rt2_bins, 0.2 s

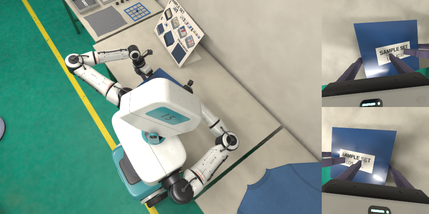R 317 209 123, 3 34 -94, 29 -90 -32, 105. L 262 390 125, 20 -30 -93, 22 -91 34, 105. Base. Camera -50 -234 1214, 23 37 -90, 86 -51 1

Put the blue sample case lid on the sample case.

0 128 126 129 128 128 128 57 127 130 128 128 128 128 57 128 128 128
